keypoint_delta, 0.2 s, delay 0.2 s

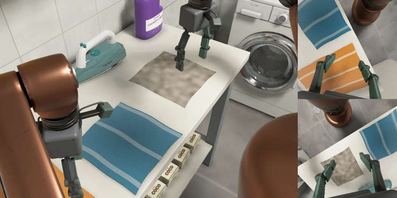R 136 522 736, -1 100 2, -77 0 -64, 91. L -161 550 343, -3 100 1, 19 1 -98, 88. Camera 727, 0 69 73, 100 0 0

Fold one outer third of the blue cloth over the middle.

R484537451489502464501498539 L541530523554502570440497434
